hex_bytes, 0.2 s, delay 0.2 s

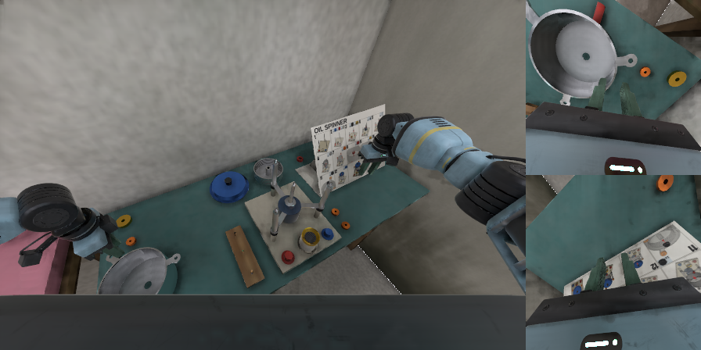R 410 503 479, 1 100 0, -99 1 -12, 29. L -405 494 178, 0 100 -1, -66 1 75, 26. Base. Camera 633, 0 74 67, 100 0 0

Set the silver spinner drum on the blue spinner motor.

800800800800800800BD3803807820816803813C2B800800800
